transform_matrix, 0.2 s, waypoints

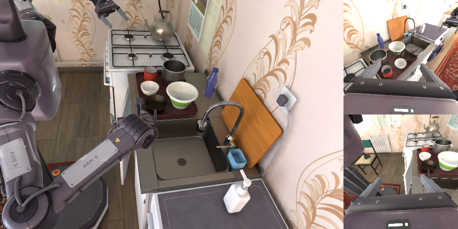R 397 -134 1099, -17 87 -46, 98 18 -3, 110. L 388 481 1202, 62 -62 -47, -73 -67 -8, 110. Camera 359 -746 1707, 23 69 -69, 97 -21 13
right matrix: -0.058 0.983 -0.174 0.397 0.453 0.181 0.873 -0.134 0.889 -0.028 -0.456 1.099; gripper: 0.110
left matrix: 0.271 -0.734 0.623 0.388 -0.393 -0.675 -0.624 0.481 0.879 -0.076 -0.472 1.202; gripper: 0.110

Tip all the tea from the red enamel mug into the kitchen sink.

right matrix: -0.058 0.983 -0.174 0.396 0.462 0.181 0.868 -0.137 0.885 -0.030 -0.464 1.100
left matrix: 0.305 -0.705 0.640 0.395 -0.387 -0.706 -0.594 0.479 0.870 -0.067 -0.488 1.188
